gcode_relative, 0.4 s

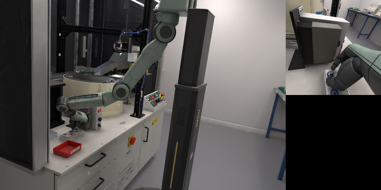R 571 117 53, 35 -21 -91, -49 -87 1, 15, tips 20 31 149, 21 78 150, 8 53 85, -13 48 79. Base. Camera -389 1190 638, 41 -88 -23, -89 -44 10

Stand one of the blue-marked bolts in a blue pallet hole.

G91 G1 X-0.3 Y0.0 Z18.4 A0.0 B0.0 C0.0 S15.8
M100 (thumb) -0.4 5.3 -0.1
M100 (middle) 0.0 -0.1 2.3
